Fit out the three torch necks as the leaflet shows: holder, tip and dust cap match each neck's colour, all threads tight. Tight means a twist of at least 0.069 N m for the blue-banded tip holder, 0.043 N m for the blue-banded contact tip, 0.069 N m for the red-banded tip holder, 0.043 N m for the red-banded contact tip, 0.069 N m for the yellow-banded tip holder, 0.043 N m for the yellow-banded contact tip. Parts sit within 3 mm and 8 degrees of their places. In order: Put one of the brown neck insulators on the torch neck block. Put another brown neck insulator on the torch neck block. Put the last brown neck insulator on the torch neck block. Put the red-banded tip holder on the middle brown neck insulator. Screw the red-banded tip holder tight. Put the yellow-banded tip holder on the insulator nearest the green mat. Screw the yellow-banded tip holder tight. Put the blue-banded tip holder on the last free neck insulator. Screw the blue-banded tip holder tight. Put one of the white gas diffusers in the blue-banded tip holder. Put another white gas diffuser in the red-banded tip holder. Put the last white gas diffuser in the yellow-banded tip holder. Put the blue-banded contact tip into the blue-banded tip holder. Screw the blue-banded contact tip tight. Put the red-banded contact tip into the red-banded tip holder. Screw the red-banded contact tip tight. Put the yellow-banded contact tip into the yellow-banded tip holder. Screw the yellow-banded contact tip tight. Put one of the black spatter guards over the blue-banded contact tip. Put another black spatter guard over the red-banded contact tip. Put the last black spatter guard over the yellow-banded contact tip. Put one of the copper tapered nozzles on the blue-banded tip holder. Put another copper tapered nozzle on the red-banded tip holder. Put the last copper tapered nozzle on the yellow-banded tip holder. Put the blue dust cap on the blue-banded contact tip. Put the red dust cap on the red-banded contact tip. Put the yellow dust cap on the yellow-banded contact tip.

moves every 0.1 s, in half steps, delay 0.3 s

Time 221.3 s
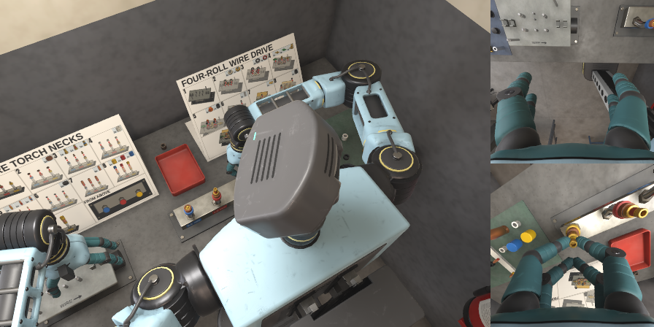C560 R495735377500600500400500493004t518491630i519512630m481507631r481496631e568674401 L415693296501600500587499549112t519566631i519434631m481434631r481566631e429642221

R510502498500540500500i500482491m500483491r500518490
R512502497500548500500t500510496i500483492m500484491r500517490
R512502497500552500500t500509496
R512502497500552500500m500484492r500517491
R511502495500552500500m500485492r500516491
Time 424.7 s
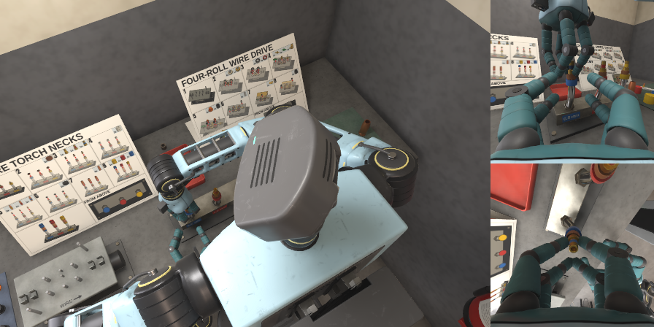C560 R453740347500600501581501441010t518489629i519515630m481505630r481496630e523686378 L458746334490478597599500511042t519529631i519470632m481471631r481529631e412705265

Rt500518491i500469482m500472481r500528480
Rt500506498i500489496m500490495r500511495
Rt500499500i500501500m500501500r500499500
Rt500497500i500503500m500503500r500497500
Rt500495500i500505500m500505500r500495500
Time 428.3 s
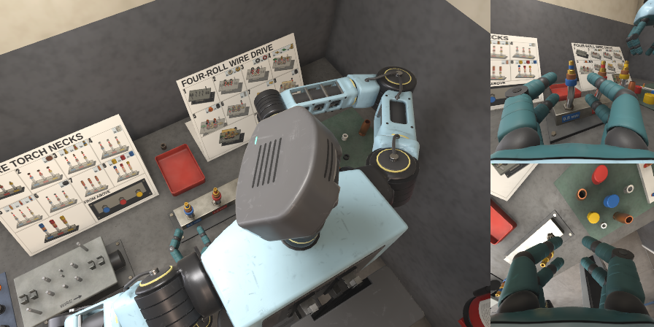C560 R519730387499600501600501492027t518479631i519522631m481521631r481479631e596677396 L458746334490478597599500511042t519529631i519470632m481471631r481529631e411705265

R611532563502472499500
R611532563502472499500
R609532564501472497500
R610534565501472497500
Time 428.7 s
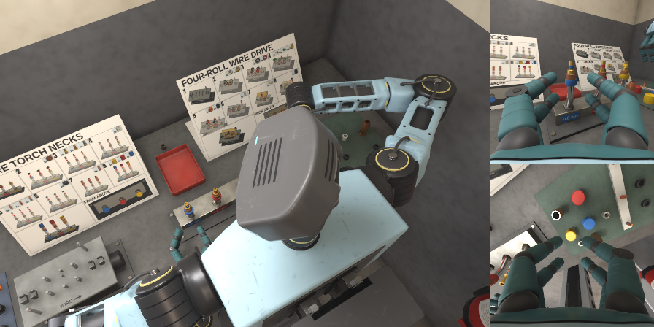C560 R535735396499600500600501506027t518479631i519522631m481521631r481479631e613673386 L458746334490478597599500511042t519529631i519470632m481471631r481529631e411705265

R610534565501472497500
R613532564502472499500
R613530564502472499500
R616530565502472499500
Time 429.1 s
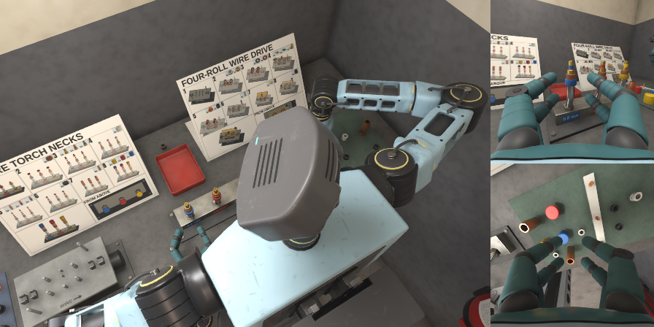C560 R552740407499600500598501522027t518479631i519522631m481521631r481479631e623670376 L458746334490478597599500511042t519529631i519470632m481471631r481529631e411705265

R614532566502472499500
R609536564502474499500
R589554553502480499500
R567570538
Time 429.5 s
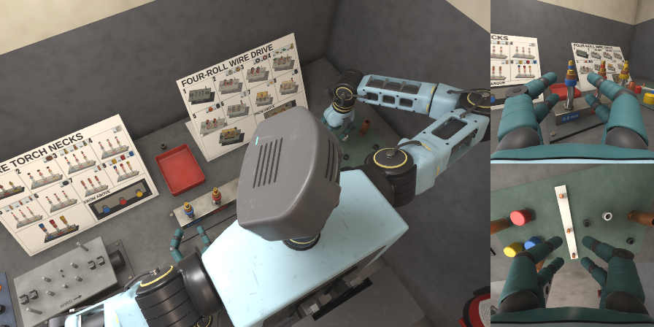C560 R571746417499600500593501537027t518479631i519522631m481521631r481479631e627667370 L458746334490478597599500511042t519529631i519470632m481471631r481529631e411705265

R539578520
R518572507
R504558498
R498542495
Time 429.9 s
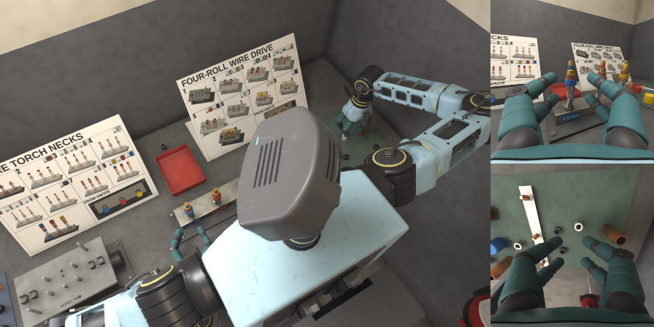C560 R585755426499600500589501546027t518479631i519522631m481521631r481479631e627668371 L458746334490478597599500511042t519529631i519470632m481471631r481529631e411705265

R498524495
R498512496
hold
hold
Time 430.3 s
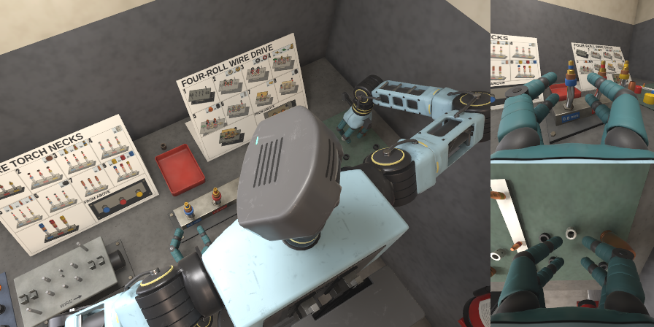C560 R586764426499600500589500546027t518479631i519522631m481521631r481479631e625670373 L458746334490478597599500511042t519529631i519470632m481471631r481529631e411705265

hold
hold
hold
R498498496
R497498497
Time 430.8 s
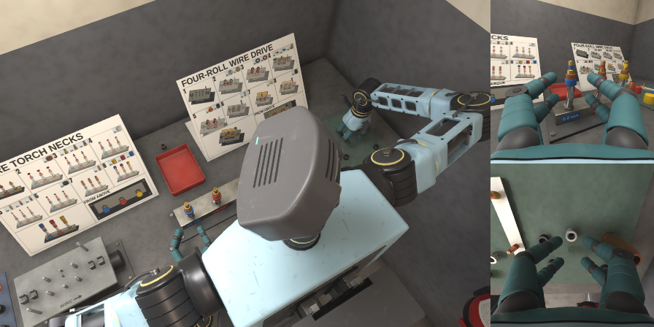C560 R586765426499600501589500546027t518479631i519522631m481521631r481479631e625671373 L458746334490478597599500511042t519529631i519470632m481471631r481529631e411705265

hold
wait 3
R498502496
R498508496
R498512496
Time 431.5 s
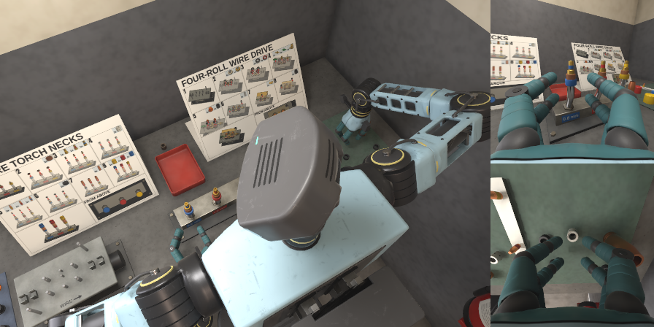C560 R586765426499600501589500546027t518479631i519522631m481521631r481479631e625671373 L458746334490478597599500511042t519529631i519470632m481471631r481529631e411705265

R498512496
R498512496
R498512496
R499514498
R499514498
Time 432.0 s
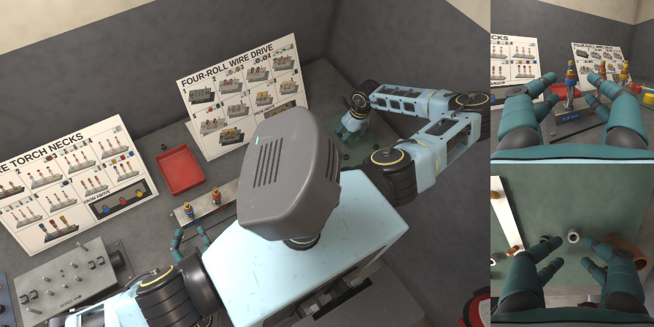C560 R585767426499600501589500546027t518479631i519522631m481521631r481479631e624672374 L458746334490478597599500511042t519529631i519470632m481471631r481529631e411705265

R499514498
R499512498
R499508498
R499506498
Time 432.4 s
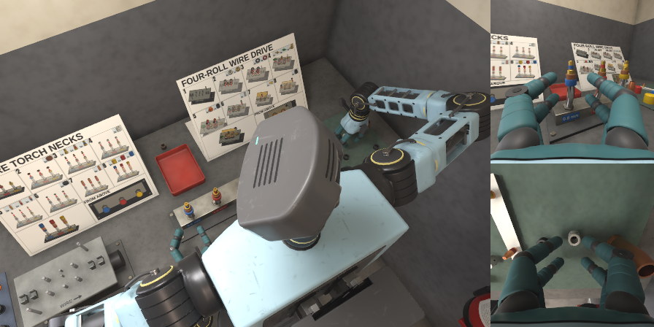C560 R585770426499600501589500546027t518479631i519522631m481521631r481479631e624673375 L458746334490478597599500511042t519529631i519470632m481471631r481529631e411705265

hold
hold
hold
hold
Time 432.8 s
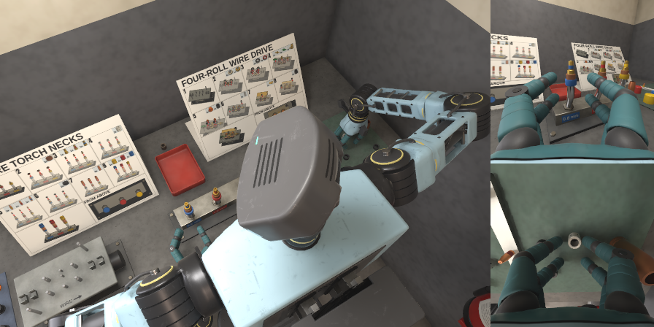C560 R585771426499600501589500546027t518479631i519522631m481521631r481479631e623673375 L458746334490478597599500511042t519529631i519470632m481471631r481529631e411705265

R501498497
R503498497
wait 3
Rt500505500i500495500m500495500r500504500
hold
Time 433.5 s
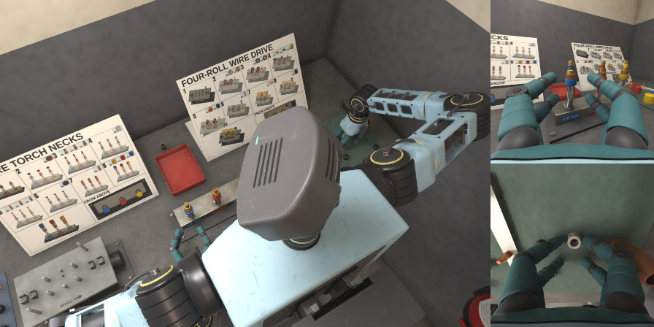C560 R585771426499600501589500546027t518479631i519522631m481521631r481479631e623673375 L458746334490478597599500511042t519529631i519470632m481471631r481529631e411705265

Rt500505500r500504500
Rt500505500i500495500m500495500r500504500
Rt500505500i500495500m500495500r500504500
Rt500501500i500499500m500495500r500504500
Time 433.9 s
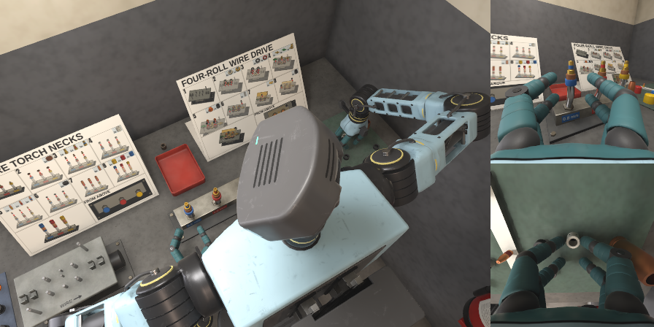C560 R585771426499600501589500546018t518483631i519518631m481517631r481482631e623673375 L458746334490478597599500511042t519529631i519470632m481471631r481529631e411705265

Ri500500499m500495500r500504500
Ri500500499m500495500r500504500
Rm500495500r500504500
Rm500495500r500504500
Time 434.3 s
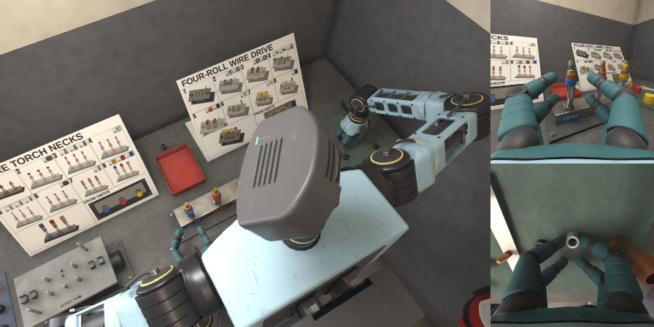C560 R585771426499600501589500546016t518485632i519517631m481511631r481487631e624673375 L458746334490478597599500511042t519529631i519470632m481471631r481529631e411705265

Rm500495500r500504500
Rr500504500
Rt500501500m500499500r500499500
Rt500505498i500494498m500495497r500505498
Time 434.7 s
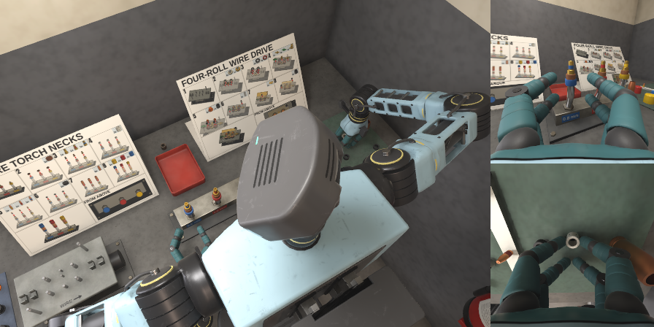C560 R585771426499600501589500546016t518485631i519518631m481507631r481491631e623673375 L458746334490478597599500511042t519529631i519470632m481471631r481529631e411705265

Rt500509497i500488496m500490494r500510495
Rt500510495i500485494m500486492r500514493
Rt500509497m500488494
R499492498t500509497m500488494
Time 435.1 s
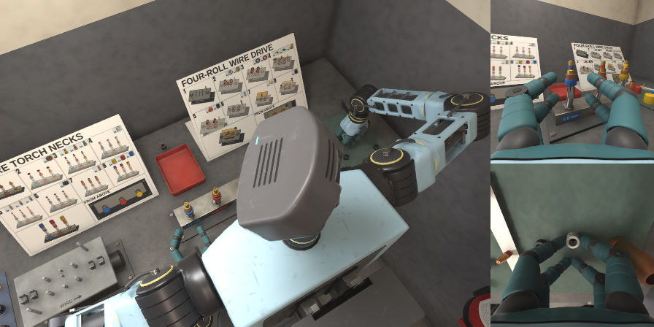C560 R585771426499600501589500546014t518486631i519517631m481504630r481492631e623673375 L458746334490478597599500511042t519529631i519470632m481471631r481529631e411705265

R499484498t500508497i500485494
R501468497
R501452497
R501430497
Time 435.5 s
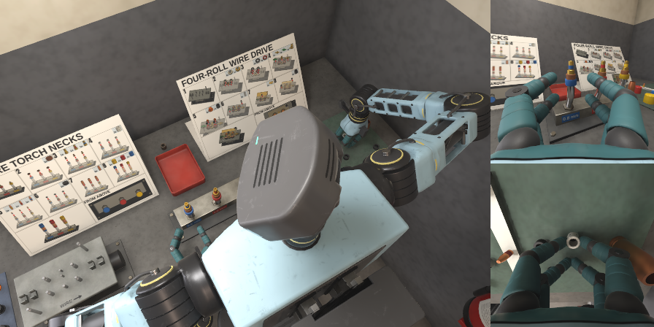C560 R585770426499600501589500546013t518487631i519516630m481504630r481493630e624673375 L458746334490478597599500511042t519529631i519470632m481471631r481529631e411705265

R498412495
R486394489
R471388480
R444402463498496501500
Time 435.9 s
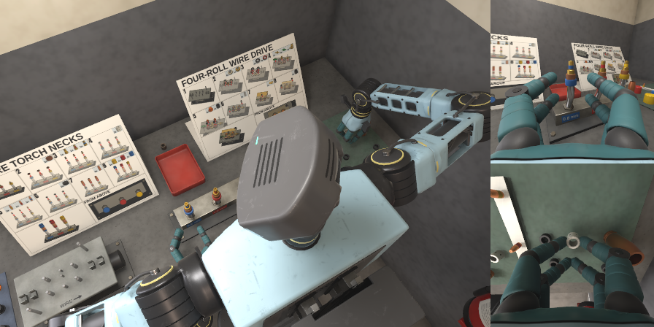C560 R585761426499600501589500546013t518487631i519516630m481504630r481493630e626669372 L458746334490478597599500511042t519529631i519470632m481471631r481529631e411705265

R420426448497492499500
R400448437497488499500
R390460433500486500500
R386464430500486500500
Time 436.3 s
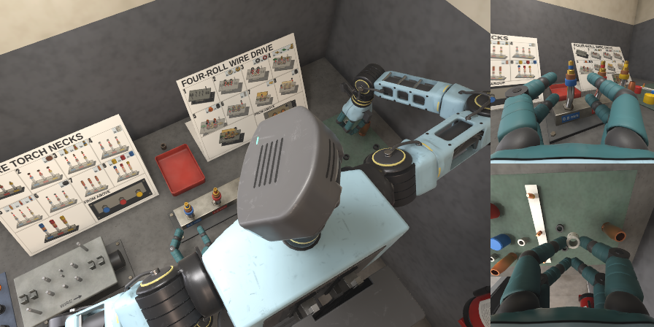C560 R578745421499600501588500548013t518487631i519516630m481504630r481493630e629665368 L458746334490478597599500511042t519529631i519470632m481471631r481529631e411705265

R385466428498486501500
R384466426498486501500e460520553
R384466424498486501500e450520559
R384468424500486500500
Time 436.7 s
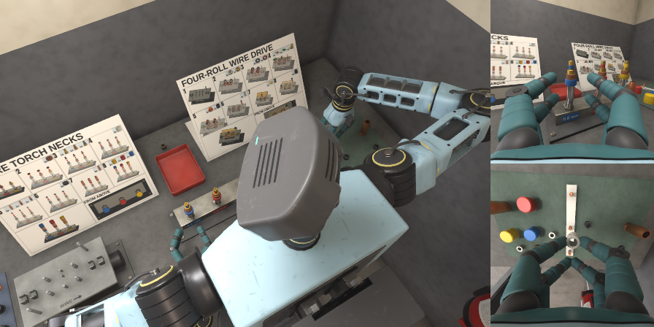C560 R561739411500600501584499554013t518487631i519516630m481504630r481493630e625668373 L458746334490478597599500511042t519529631i519470632m481471631r481529631e411705265

R384468424500486500500
R384468424498486501500
R384466424499486503500
R384466426498486501500e387522567
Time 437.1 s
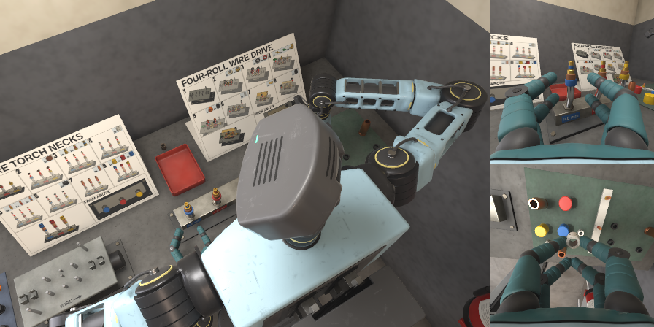C560 R539733398500600501579499561013t518487630i519516630m481504630r481493630e616672383 L458746334490478597599500511042t519529631i519470632m481471631r481529631e412705265

R383466427500486500500
R383468427500486500500
R384472424501486502500
R386480424499486503500
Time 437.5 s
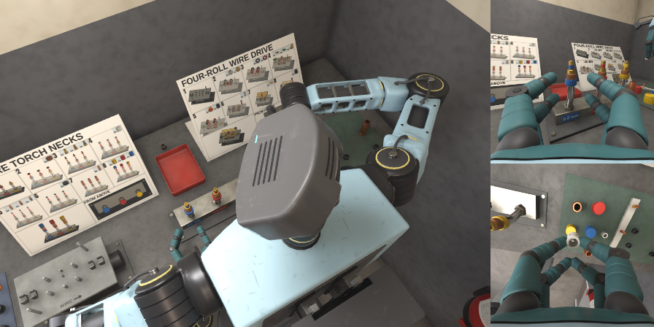C560 R523729387500600500575500567013t518487630i519516630m481504630r481493630e599676394 L458746334490478597599500511042t519529631i519470632m481471631r481529631e412705265

R385486422499486503500
R386492424499486503500
R387494423501486502500
R388498420501486502500
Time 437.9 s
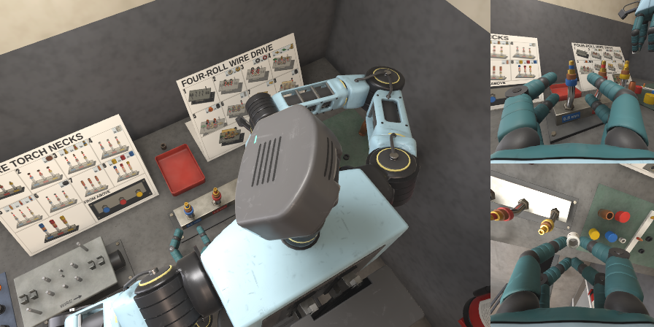C560 R504725376500600501569500572013t518487630i519516630m481504630r481493630e575678400 L458746334489478597599500511042t519529631i519470632m481471631r481529631e412705265

R388498420501486502500
R388502420499486503500
R388502425499486503500
R392504429
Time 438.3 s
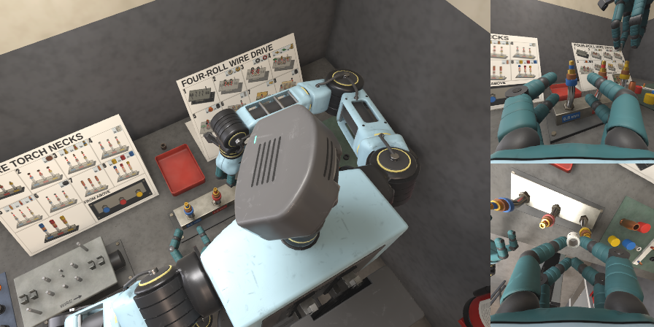C560 R483725362501600501563499578013t518487630i519516630m481504630r481493630e552679398 L458746334489478597599500511042t519529631i519470632m481471631r481529631e412705265

R405506437
R423512449
R441520460
R464524477
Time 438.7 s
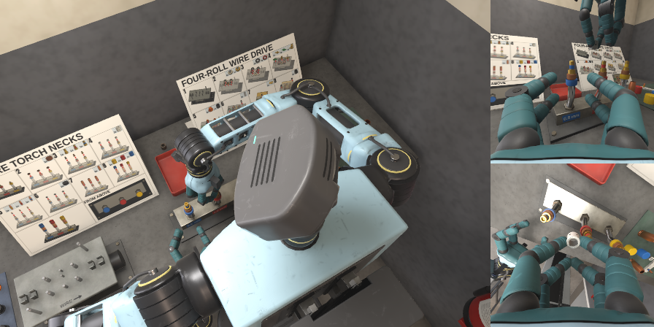C560 R467725352501600500559499581013t518487630i519516630m481504630r481493630e533678389 L458746334489478597599500511042t519529631i519470632m481471631r481529631e412705265

R483526490
R496518500
hold
hold
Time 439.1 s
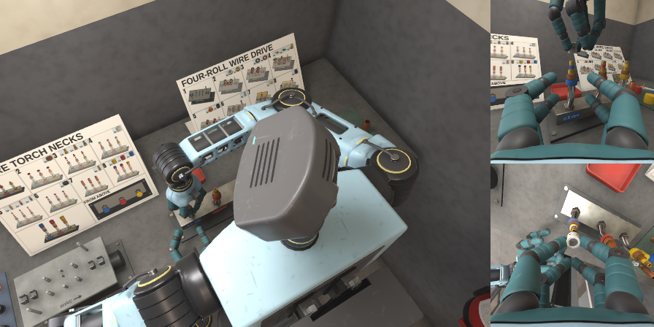C560 R459729347500600500559499581013t518487630i519516630m481504630r481493630e526679384 L458746334490478597599500511042t519529631i519470632m481471631r481529631e412705265

hold
hold
hold
R504500500
R507500501
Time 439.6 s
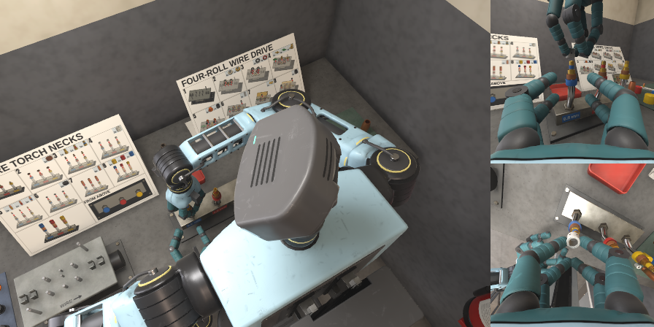C560 R459730347500600500559500581013t518487630i519516630m481504630r481493630e526680384 L458746334490478597599500511042t519529631i519470632m481471631r481529631e412705265

hold
hold
hold
hold
R503500501
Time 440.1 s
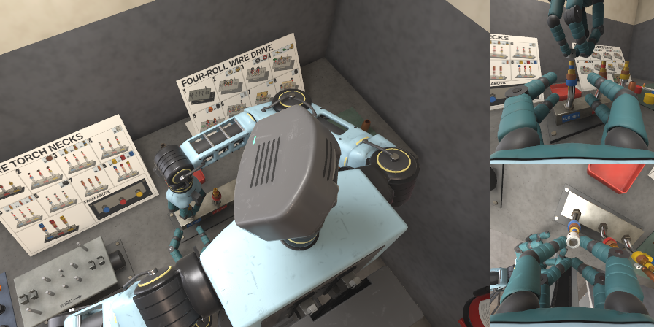C560 R459730347499600500559500581013t518487630i519516630m481504630r481493630e526680384 L458746334490478597599500511042t519529631i519470632m481471631r481529631e412705265

R503502503
hold
R505504502
R505504502
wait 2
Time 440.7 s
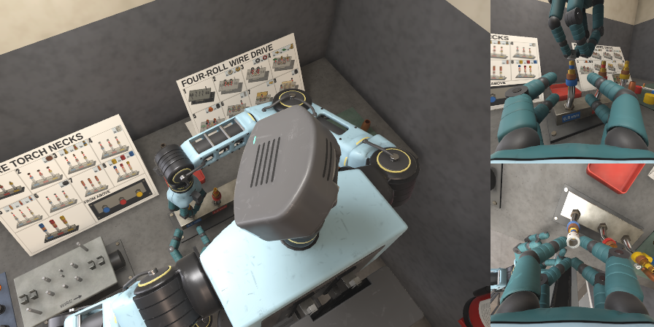C560 R460731348500600500559500581013t518487630i519516630m481504630r481493630e527680384 L458746334490478597599500511042t519529631i519470632m481471631r481529631e412705265

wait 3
R502500499
R500500500
hold
hold
R502500499
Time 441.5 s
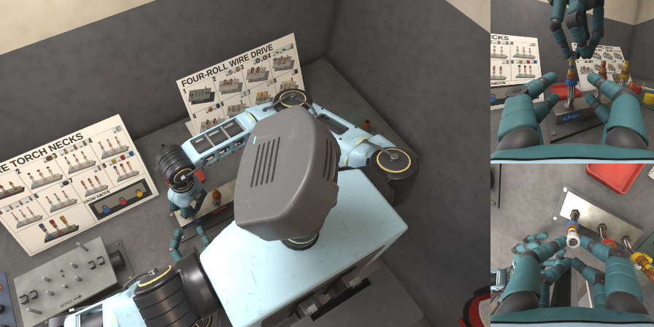C560 R460731348500600500559500581013t518487630i519516630m481504630r481493630e527680385 L458746334490478597599500511042t519529631i519470632m481471631r481529631e412705265

R502502499
hold
R502504499
hold
R502504499
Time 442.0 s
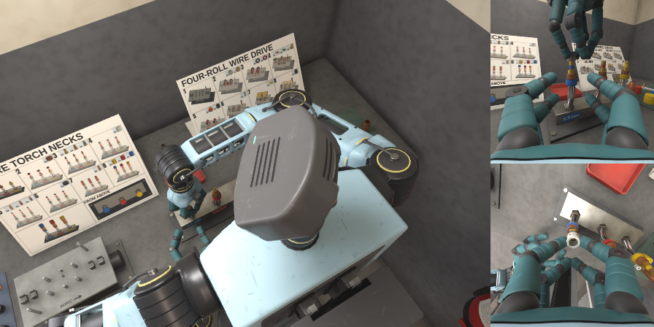C560 R459732348500600500558500581013t518487630i519516630m481504630r481493630e527680384 L458746334490478597599500511042t519529631i519470632m481471631r481529631e412705265

R503504501
R504504500
R504504500
R504504498
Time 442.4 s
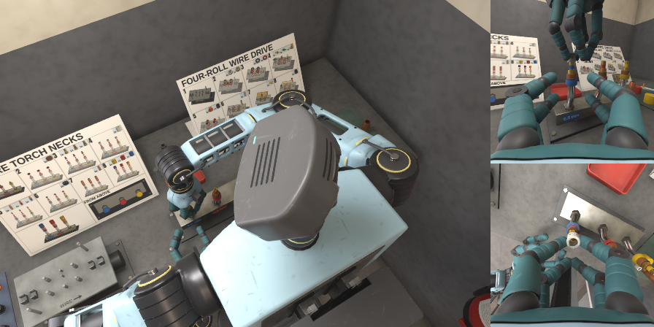C560 R459732348500600500558500581013t518487630i519516630m481504630r481493630e527681384 L458746334490478597599500511042t519529631i519470632m481471631r481529631e412705265

R502506499
R502506499
R502506499
R503506501
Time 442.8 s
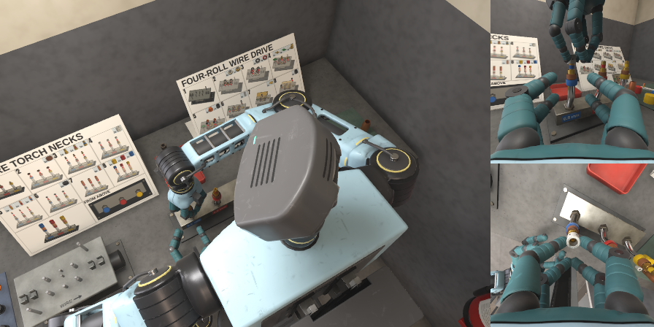C560 R459733348500600500559500581013t518487630i519516630m481504630r481493630e527681384 L458746334490478597599500511042t519529631i519470632m481471631r481529631e412705265

R503506501
R503508501
R502508499
R502508499
